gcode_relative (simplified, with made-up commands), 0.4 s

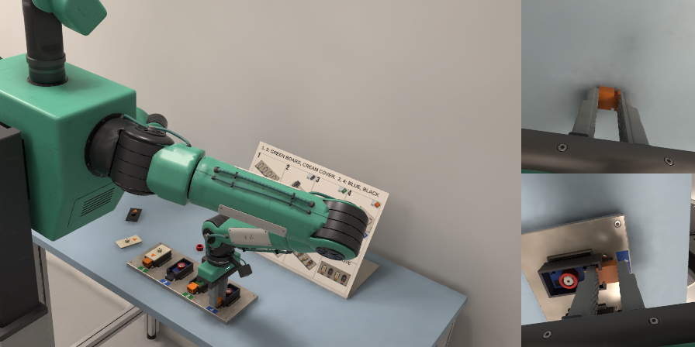R 285 -292 40, 0 0 -100, -100 1 0, 21. L 597 226 18, 0 0 -100, 4 100 0, 21. Base. Camera -720 -1057 1126, 72 48 -49, 59 -80 8

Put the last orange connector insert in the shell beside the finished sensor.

T1 G91 G1 X0.3 Y0.0 Z0.2 A0.0 B0.0 C0.5 S36.3
T2 G91 G1 X0.0 Y0.0 Z0.0 A0.0 B0.0 C0.0 S0.0
